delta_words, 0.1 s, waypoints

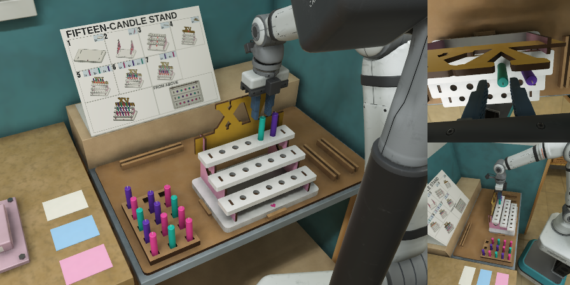R 130 581 885, -1 100 1, 88 0 48, 29. Base. Camera 1609, 1 61 79, 100 -1 0

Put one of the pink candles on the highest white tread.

R left 16 up 11 near 7 tipaway 0 B500500500
